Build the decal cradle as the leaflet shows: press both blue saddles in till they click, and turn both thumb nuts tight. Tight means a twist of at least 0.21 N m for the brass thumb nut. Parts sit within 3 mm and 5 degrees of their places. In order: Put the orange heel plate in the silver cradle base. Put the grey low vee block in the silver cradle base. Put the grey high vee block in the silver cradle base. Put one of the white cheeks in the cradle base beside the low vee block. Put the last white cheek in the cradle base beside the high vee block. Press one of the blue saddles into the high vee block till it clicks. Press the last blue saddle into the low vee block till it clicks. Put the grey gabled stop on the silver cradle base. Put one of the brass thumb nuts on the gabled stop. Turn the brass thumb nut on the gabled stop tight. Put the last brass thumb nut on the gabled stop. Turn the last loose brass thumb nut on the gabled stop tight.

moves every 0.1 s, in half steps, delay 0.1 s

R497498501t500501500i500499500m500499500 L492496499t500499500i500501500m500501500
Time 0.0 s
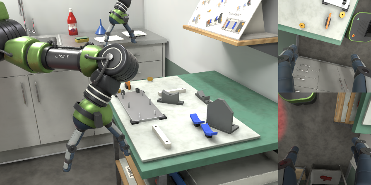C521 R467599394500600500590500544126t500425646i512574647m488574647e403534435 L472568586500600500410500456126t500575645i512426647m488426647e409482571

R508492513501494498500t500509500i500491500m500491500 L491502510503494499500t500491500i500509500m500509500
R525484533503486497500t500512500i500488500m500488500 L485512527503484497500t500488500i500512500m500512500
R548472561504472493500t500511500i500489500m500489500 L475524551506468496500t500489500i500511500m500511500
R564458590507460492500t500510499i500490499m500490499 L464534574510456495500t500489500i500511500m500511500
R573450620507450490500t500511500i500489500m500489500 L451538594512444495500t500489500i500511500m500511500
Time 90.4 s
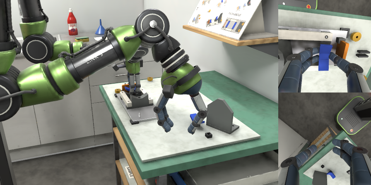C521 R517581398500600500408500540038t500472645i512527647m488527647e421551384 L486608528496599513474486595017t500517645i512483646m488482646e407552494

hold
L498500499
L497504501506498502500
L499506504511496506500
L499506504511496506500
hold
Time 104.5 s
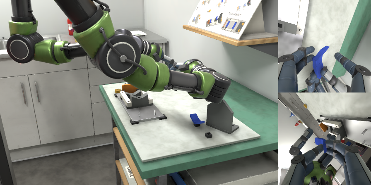C521 R519584493438539568476573436002t500491645i512510646m488510647e479539409 L517588502541588522578453542048t500533645i512467646m488468647e395552496

L485486493482500536500
L489486494478500543500
L491486495475502551500
L495488496471502558500
L499490497470502562500
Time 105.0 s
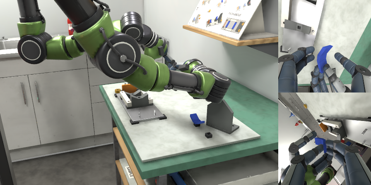C521 R519584493438539568476573436002t500491645i512510646m488510647e479539409 L515586501515598509587483547048t500533645i512467646m488468647e405552494

L502492501470502562500
L504494501470502562500
L505496504471500558500
L506498502472500556500
L506498502473500550500
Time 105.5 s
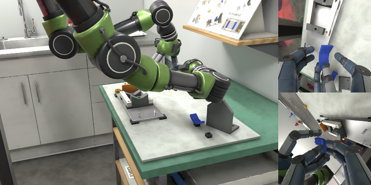C521 R519585493438539568476573436002t500491645i512510646m488510647e479539409 L515586500466593485582537544048t500533645i512467646m488468647e435547496

L504500501477500545500
L504500501482500536500
Ri500489495 L502498501487500527500
L500498500490500518500
hold
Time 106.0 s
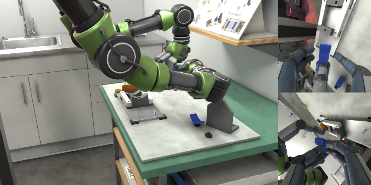C521 R519585493438539568476573436002t500491645i512510646m488510647e479539409 L515586500444579474569562537048t500533645i512467646m488468647e448542499

hold
hold
hold
L498498499t500496500i500504500m500505500
hold
Lt500496500i500504500m500505500
